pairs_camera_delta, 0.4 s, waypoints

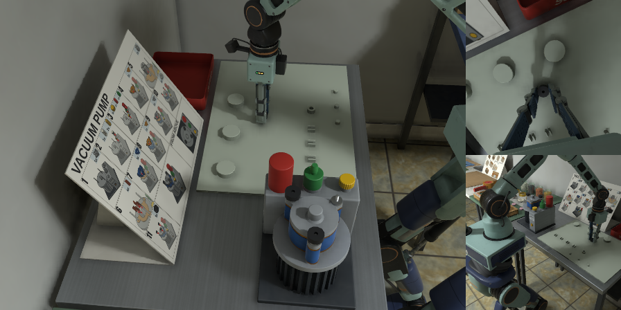R 74 -110 1256, 3 69 72, 22 -71 67, 27. Base. Camera 873, -2 -69 -73

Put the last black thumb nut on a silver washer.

position x=+0 y=-3 z=-3 grip=-26 | base forward=+0 left=+0 turn_left=+0.0
